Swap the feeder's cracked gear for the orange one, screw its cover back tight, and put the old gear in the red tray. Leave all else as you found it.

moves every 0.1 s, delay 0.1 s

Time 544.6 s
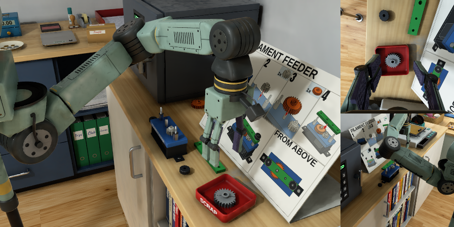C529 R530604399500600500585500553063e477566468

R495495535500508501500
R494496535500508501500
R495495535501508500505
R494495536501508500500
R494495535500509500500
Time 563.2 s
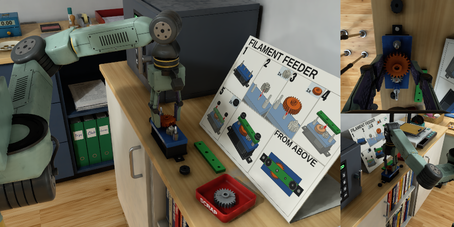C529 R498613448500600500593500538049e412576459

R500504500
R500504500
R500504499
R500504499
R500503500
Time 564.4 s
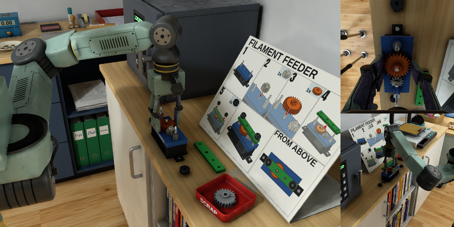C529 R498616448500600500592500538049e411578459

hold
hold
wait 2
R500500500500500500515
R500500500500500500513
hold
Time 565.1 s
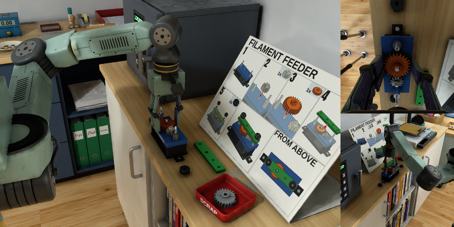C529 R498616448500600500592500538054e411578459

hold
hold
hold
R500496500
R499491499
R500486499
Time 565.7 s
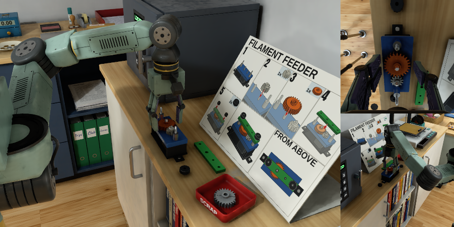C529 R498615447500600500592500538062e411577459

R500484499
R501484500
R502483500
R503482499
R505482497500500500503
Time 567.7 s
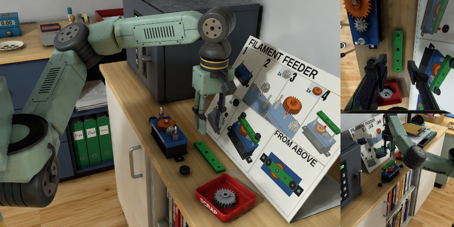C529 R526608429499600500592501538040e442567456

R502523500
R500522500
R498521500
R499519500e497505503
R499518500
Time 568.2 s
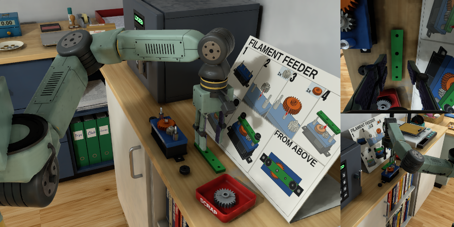C529 R526620429500600500593500538040e442572458

R500516499
R500514499
R500512499
R500510499
R500506500
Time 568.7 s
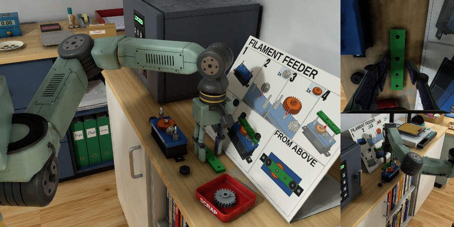C529 R526628429500600500592500538040e441575459

R500502500
hold
hold
R500500500500500500476
hold
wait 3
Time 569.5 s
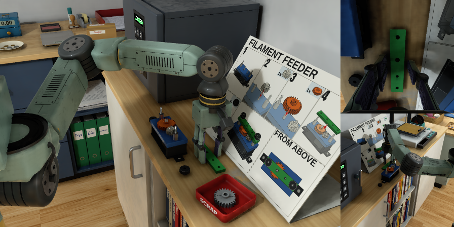C529 R526629429500600500593500538039e441575460

hold
hold
hold
hold
hold
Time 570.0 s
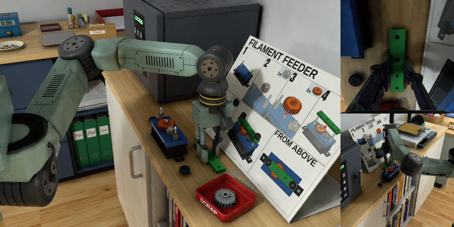C529 R526629429500600500593500538025e441575460

hold
hold
hold
hold
R500495500
R500489501
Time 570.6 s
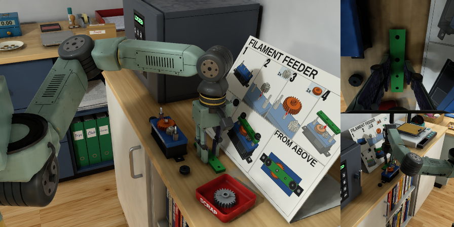C529 R526629429500600500593500538025e441575460

R500485500
R500484500
R500481500
R500479500
R501478500
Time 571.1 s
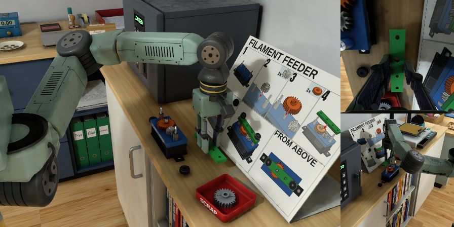C529 R526620429500600500593500538025e441572458

R501478500
R501476500
R501476500
R497476501
R493478504
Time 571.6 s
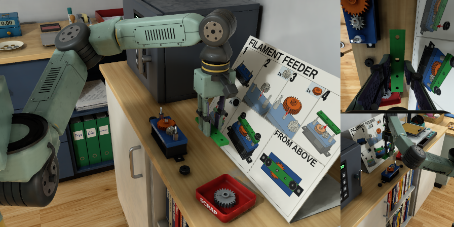C529 R526607429500600500593500538025e442567456

R486482508
R480488512
R477493514
R476497514
R477498513
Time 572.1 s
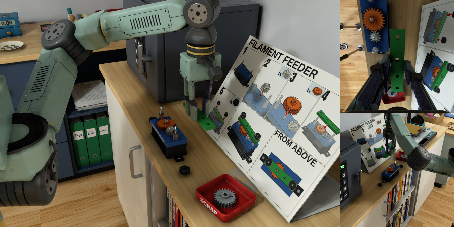C529 R517600434501600500593499538025e434565456

R478499512
R479499512
R479500512
R480501511
R481502510
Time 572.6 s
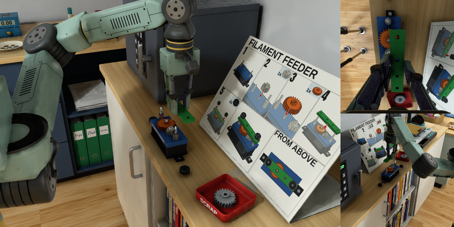C529 R505599441501600500593499538025e422567457

R484505509
R489509507
R494511504
R498511502
R500507501
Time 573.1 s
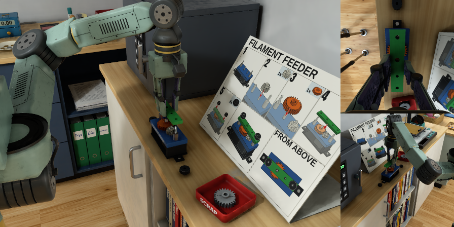C529 R499604444500600500593500538025e415571458

hold
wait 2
R500501500
hold
R499502501e498498498
R499502501
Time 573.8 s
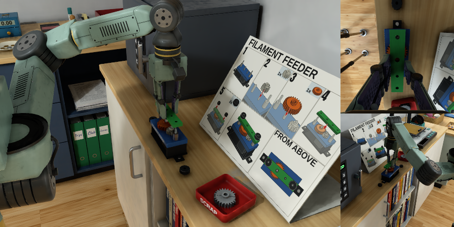C529 R499605445500600500593500538025e414572458

R500502500
R500502500
R501503500
R501503500
R501504500
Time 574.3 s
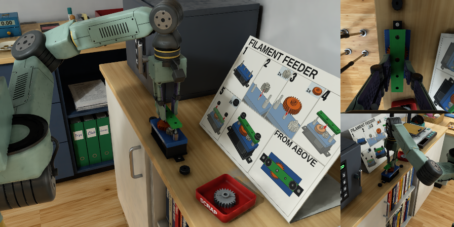C529 R499606445500600500592500538025e414572458

R500504500
R500504500
R500504500
R500504500
R500503501
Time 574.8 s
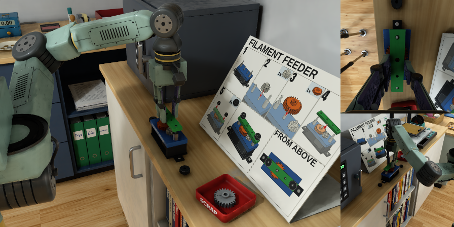C529 R499609445500600500593500538025e413573458

R500503501
R500504501
R500504500
R500504500
R500504500
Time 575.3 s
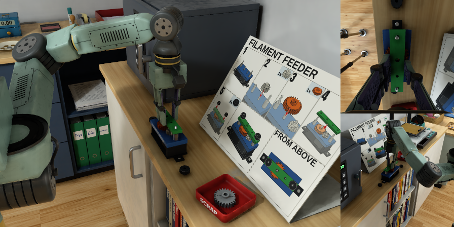C529 R499610445500600500593500538025e413574459

R500504500
R500502500
R500503500
hold
R500504500
R500505500
R500500500
hold
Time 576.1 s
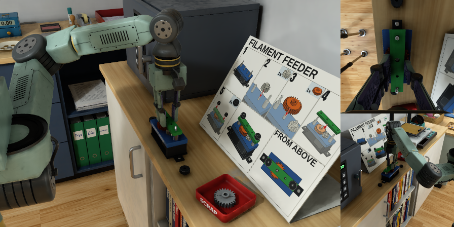C529 R499612445500600500593500538025e413575459

hold
hold
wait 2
R500500500500500500515
hold
hold
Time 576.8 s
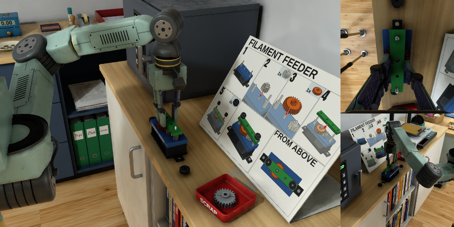C529 R499612445500600500592500538028e413575459

hold
hold
hold
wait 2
R500496500
R500490499
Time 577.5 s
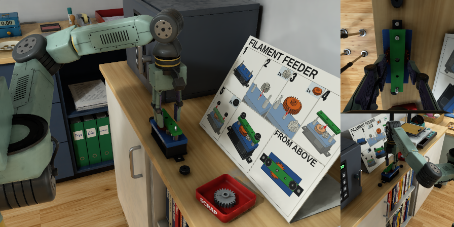C529 R499611445500600500592500538040e413575459

R500487500
R501486501
R502485498
R502484493
R504488488
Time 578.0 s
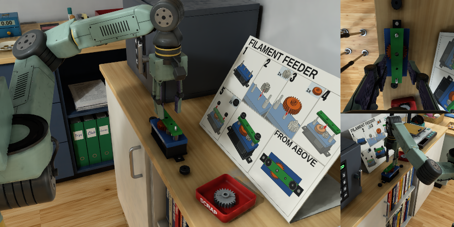C529 R500604444500600500593500538040e414572458

R505492483
R506497479
R506499478
R507500477
R508500477
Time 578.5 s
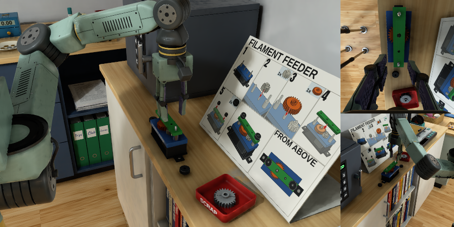C529 R502601434500600500592500538040e419568457

R509500477
R509499476e517499501
R509500475e522505504
R509501475
R508506477
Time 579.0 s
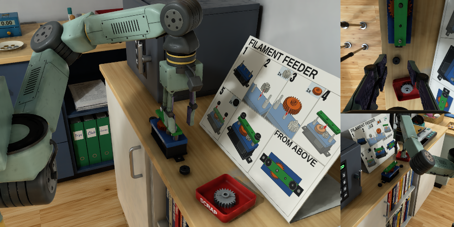C529 R507601421500600500593500538040e428566457

R506511479
R504517486
R502522494
R501524498
R500523500
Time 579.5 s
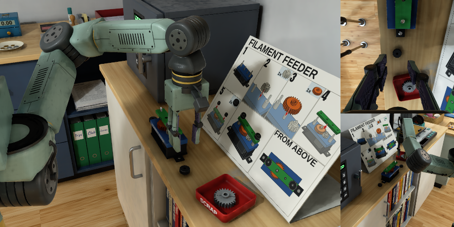C529 R510609413500600500593500538040e433567457

R500522500
R500522500
R500521501
R499519501
R499516500
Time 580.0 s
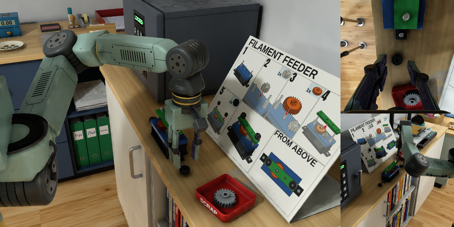C529 R510621413500600500592500538040e433572459

R500513500
R501513500
R500512499
hold
R500501500
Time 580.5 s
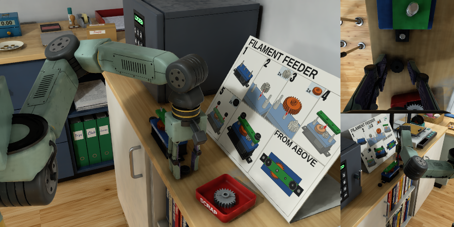C529 R509628413500600500593500538040e433576461

hold
hold
R500500500500500500495
R500500499500500500491
R501500499
hold
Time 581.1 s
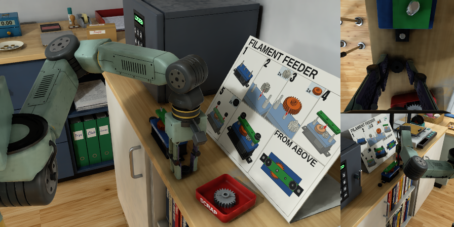C529 R510628413500600500593500538031e433576461

hold
R500500500500500500484
hold
hold
hold
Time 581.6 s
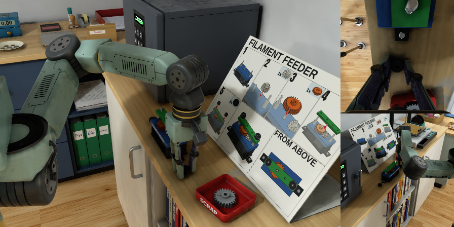C529 R510628413500600500593500538024e433576461

hold
hold
hold
hold
R500495500
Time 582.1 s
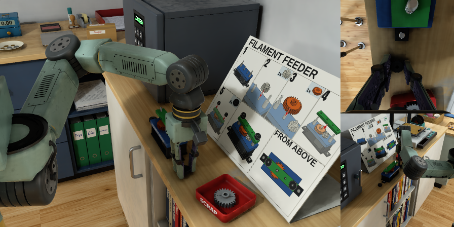C529 R510628413500600500593500538024e433576461

R500489500
R500485500
R500484500
R500483500
R500481500
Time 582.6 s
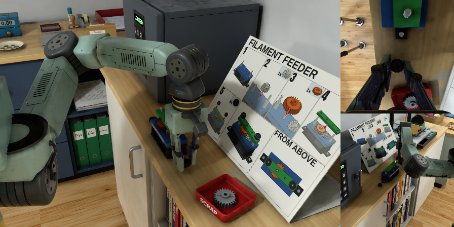C529 R510622413500600500592500538024e433573460

R500479500
R501477500
R500477500
R500475500
R498476503
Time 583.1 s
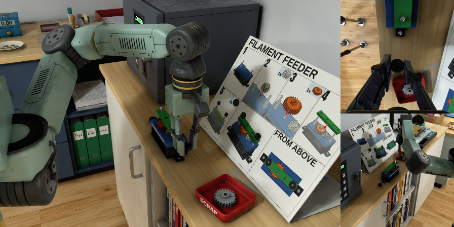C529 R510610413500600500593500538024e434569458

R498477508
R497484515
R495490521
R494496523
R492499523
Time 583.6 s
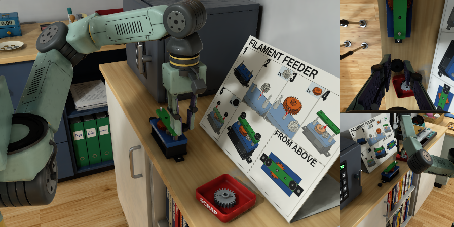C529 R508601420500600500593500538024e431567457

R492500521
R493500520
R495503518
R496507514
R498511508
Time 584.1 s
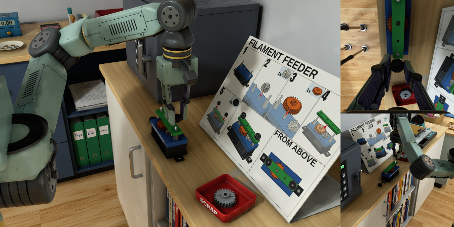C529 R504601431500600500593500538024e424571459

R500511502
R500507500
hold
hold
hold
hold
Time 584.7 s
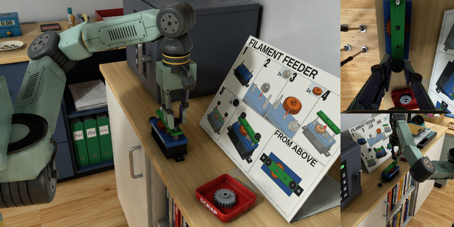C529 R504605432500600500593500538024e423573459

R500501500
R500502500
R500502501
R500502501
R500503501
R500503501
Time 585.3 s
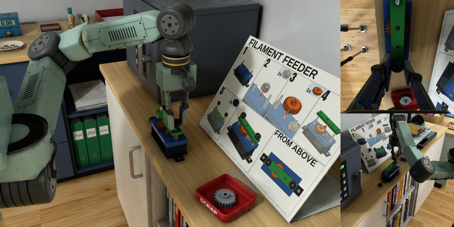C529 R504606432500600500593500538024e423574460

R500503500
R500503500
R501503500
R500503500
R500504500
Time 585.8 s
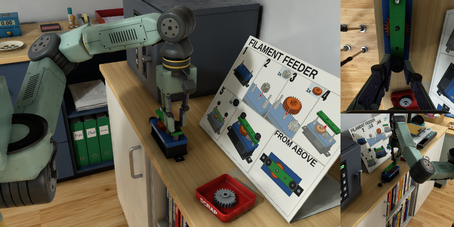C529 R504608432500600500593500538024e423574460

R500503500
R500500500
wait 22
R500500500500502500500
R500500500500508500500
R500500500500513500500
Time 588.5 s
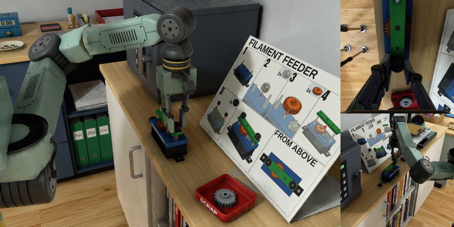C529 R504608432500600500593500537024e423575460

R500500500500515500500
R500500500500516500500
R500500500500516499500
R500500500500515499500
R500500500500515500500
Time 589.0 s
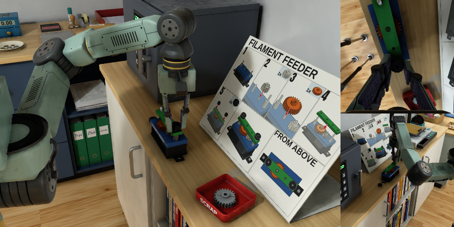C529 R504608432500600500599500511024e425579461

R500500500500515500500
R500500500500515499500
R500500500500515499500
R500500500500516500500
R500500500500516500500
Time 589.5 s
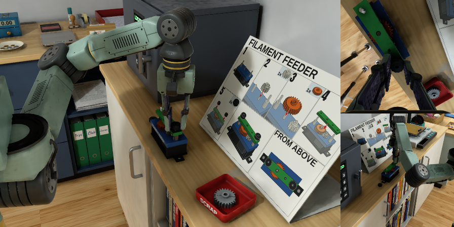C529 R504608432500600500598500482024e427582463

R500500500500516499500
R500500500500516499500
R500500500500515500500
R500500500500515500500
R499500500500515499500
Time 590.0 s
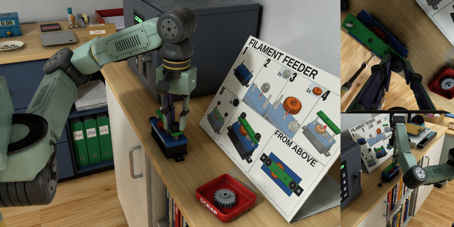C529 R504608432500600500589500454024e430586464

R500500500500513500500
R500500500500507500500
hold
hold
R499500500500505500500
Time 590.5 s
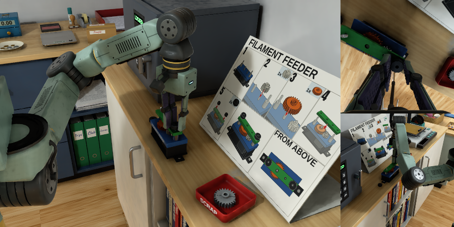C529 R504608432500600500579500439024e431588464

R499500500500520500500
R500500500500533500500
R500500500500538500500
R500500500500539500500
R499500500500539500500
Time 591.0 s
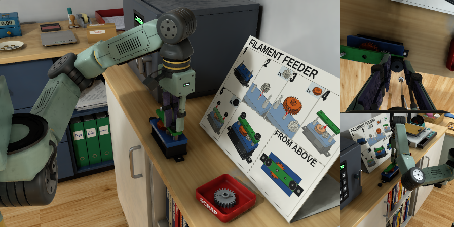C529 R504608432500600500548500412024e431589464

R499500500500534500500
R499500500500519500500
hold
hold
R500500500500500500515
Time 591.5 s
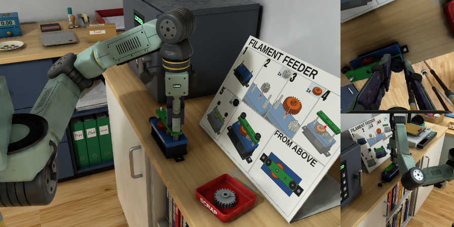C529 R504608432500600500504500400024e431590464

R500500500500500500514
hold
hold
hold
hold
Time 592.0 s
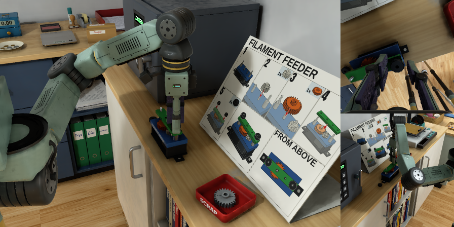C529 R504608432500600500504500400038e431590464

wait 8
R500500500500496500500
R500500500500485500500
R500500500500474500500
R500500500500470500500
R499499501500469500500
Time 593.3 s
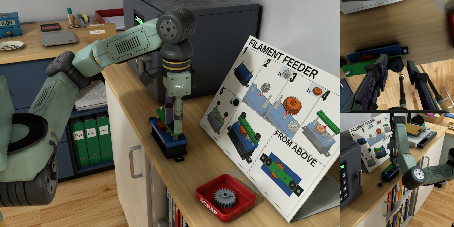C529 R504608432500600500524500403038e430587464

R500500500500469500500
R500500500500468500500
R500500500500469500500
R499500501500469500500
R500500500500469499500
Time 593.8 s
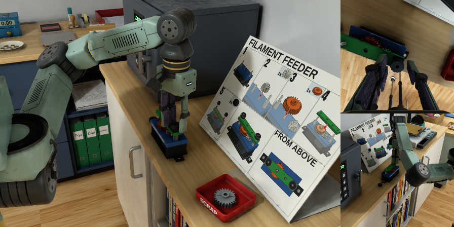C529 R504608432500600501574501433038e426580462

R500499500500470499500
R500500500500469500500
R500500500499470500500
R500500500499469500500
R500500500500500500500
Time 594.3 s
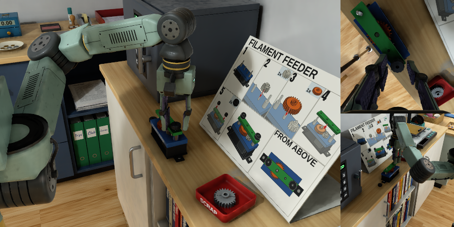C529 R504608432500600500599500484038e422573459

hold
hold
hold
hold
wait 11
Re504507503
